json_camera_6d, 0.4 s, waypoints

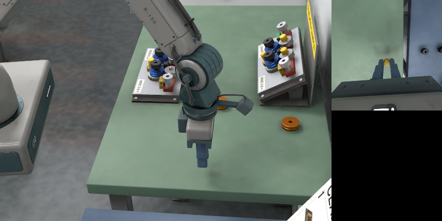R 77 98 1108, 7 80 60, -14 60 -78, 16. Base. Camera 790, -7 -80 -60
{"arm": {"position": [0.077, 0.098, 1.108], "rotation": [0.987, 0.030, -0.158, -0.143, 0.604, -0.784], "gripper": 0.016}, "base": [0.000, 0.000, 0.000]}

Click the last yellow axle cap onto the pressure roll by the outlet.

{"arm": {"position": [0.047, -0.024, 1.208], "rotation": [0.987, 0.032, -0.157, -0.144, 0.605, -0.783], "gripper": 0.009}, "base": [0.000, 0.000, 0.001]}
